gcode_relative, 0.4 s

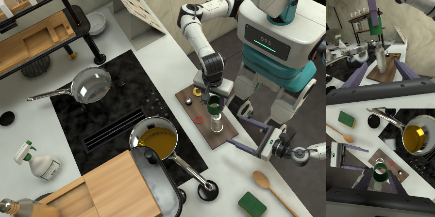R 478 8 254, 0 0 -100, 26 -97 0, 55. L 461 103 112, 16 -97 -17, -99 -17 0, 100. Base. Camera 885 374 1281, -23 -43 -87, -68 71 -17

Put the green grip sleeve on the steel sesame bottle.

T1 G91 G1 X-2.0 Y5.3 Z-26.8 A0.0 B0.0 C0.0 S44.9
